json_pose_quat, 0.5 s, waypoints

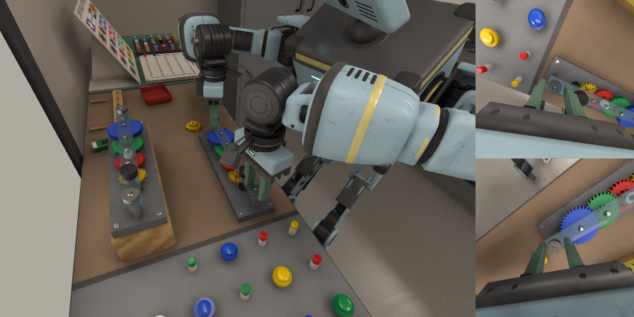R 430 -203 78, 0 0 -100, 60 80 0, 36. L 512 64 78, 0 0 -100, -8 -100 0, 36. Base. Camera 771 291 458, -50 -56 -66, -77 63 5
{"right": {"position": [0.430, -0.203, 0.078], "rotation": [0.001, 0.317, 0.949, 0.000], "gripper": 0.036}, "left": {"position": [0.512, 0.064, 0.078], "rotation": [0.002, -0.999, 0.038, 0.000], "gripper": 0.036}, "base": [0.000, 0.000, 0.000]}

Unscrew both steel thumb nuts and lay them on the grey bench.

{"right": {"rotation": [0.000, 0.764, 0.645, 0.003]}, "left": {"position": [0.512, 0.065, 0.078], "rotation": [0.002, -0.834, 0.551, -0.001]}}
